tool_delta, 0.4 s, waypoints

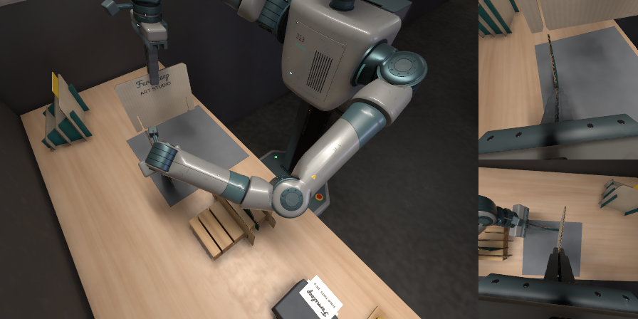R -252 441 596, -17 98 -12, -54 1 84, 3. L -271 707 470, -31 82 48, 84 0 54, 3. Base. Camera 773, 1 82 57, 100 -1 0

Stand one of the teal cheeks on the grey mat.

R500499500499501500497 L507500506501500500497 B500500500
